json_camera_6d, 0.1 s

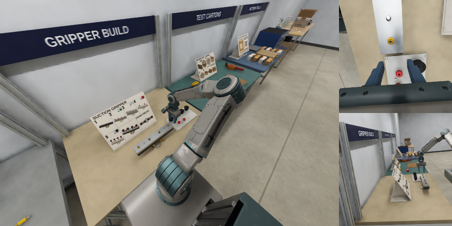R 23 53 894, -4 70 71, -67 -54 50, 49. Base. Camera 826, 0 -68 -73
{"arm": {"position": [0.023, 0.053, 0.894], "rotation": [-0.738, 0.460, -0.494, -0.674, -0.541, 0.503], "gripper": 0.049}, "base": [0.000, 0.000, 0.000]}

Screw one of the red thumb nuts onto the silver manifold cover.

{"arm": {"position": [0.062, 0.030, 0.926], "rotation": [-0.739, 0.482, -0.472, -0.674, -0.537, 0.507], "gripper": 0.044}, "base": [0.000, 0.000, 0.000]}
